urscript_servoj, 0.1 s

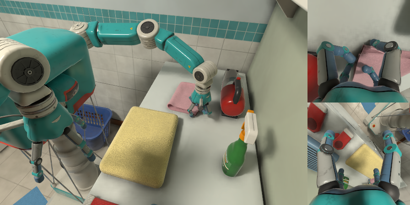R joints 99 74 -62 123 118 -98 -15, 341 -232 227, 0 0 -100, 0 100 0, 126, tips 0 -73 123, 72 0 123, 0 72 123, -72 0 123. L joints 97 32 -107 47 -67 72 -99, 629 222 19, 6 8 -99, -64 -76 -10, 47, tips 0 42 122, 19 0 91, 0 -18 123, -20 0 91. Torso joints 398. Camera 609 -388 568, -23 72 -66, 95 31 0
servoj([1.7343, 1.2923, -1.0899, 2.1534, 2.0652, -1.7189, -0.2636]) # right
rq_move(0) # right
set_thumb([0.000, -0.073, 0.123]) # right
set_index([0.072, 0.000, 0.123]) # right
set_middle([0.000, 0.072, 0.123]) # right
set_ring([-0.072, 0.000, 0.123]) # right
servoj([1.6870, 0.5514, -1.8656, 0.8282, -1.1671, 1.2587, -1.7365]) # left
rq_move(160) # left
set_thumb([0.000, 0.042, 0.122]) # left
set_index([0.019, 0.000, 0.091]) # left
set_middle([0.000, -0.018, 0.123]) # left
set_ring([-0.020, 0.000, 0.091]) # left
set_torso([0.398])

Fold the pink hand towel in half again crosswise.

rq_move(155) # left
set_thumb([0.000, 0.045, 0.123]) # left
set_index([0.019, 0.000, 0.092]) # left
set_ring([-0.020, 0.000, 0.090]) # left
